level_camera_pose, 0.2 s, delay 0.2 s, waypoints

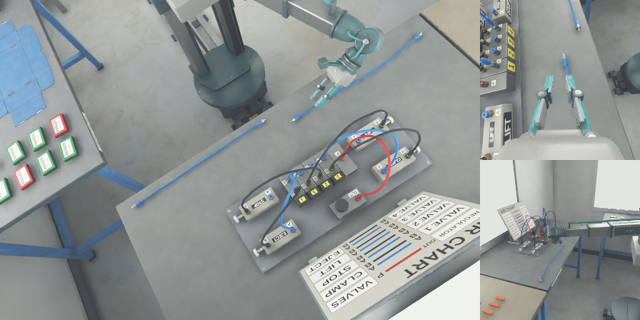R 70 990 528, -63 67 -39, -38 17 91, 21. Base. Camera 1066, -18 93 32, 98 19 0
R517747382437567461462517591021 B500500500

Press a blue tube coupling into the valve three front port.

R511752382431558457448501585021 B499500500
